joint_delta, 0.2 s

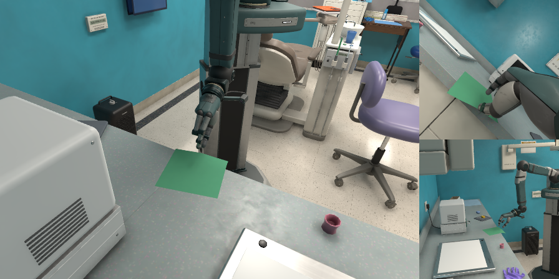R joints 36 66 120 -73 0, 501 -298 35, 42 -30 -86, 70 -50 52, 15, tips 15 26 124, 15 68 125, 6 44 74. Torso joints 802. Camera 1051 -454 450, -78 25 -58, 28 96 4

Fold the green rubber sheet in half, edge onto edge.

R500581480349500501t499499500i500501500m500500500
